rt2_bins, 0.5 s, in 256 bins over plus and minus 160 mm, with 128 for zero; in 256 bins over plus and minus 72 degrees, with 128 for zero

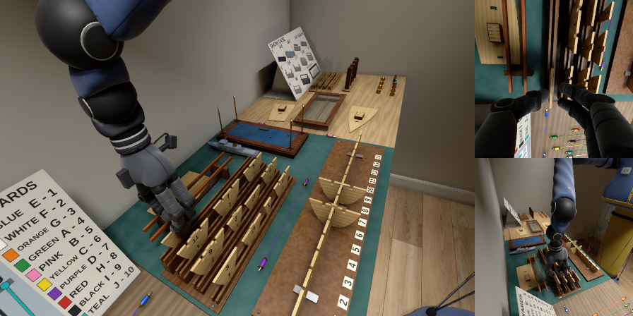R 853 97 132, -11 3 -99, -97 20 12, 16, tips 0 -20 176, 15 18 178, -15 18 178. Base. Camera 571 338 509, 34 -73 -59, -93 -34 -12

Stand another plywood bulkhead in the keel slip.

0 129 129 126 128 128 128 229 128 128 128 128 128 128 128 128 128 128 128 128
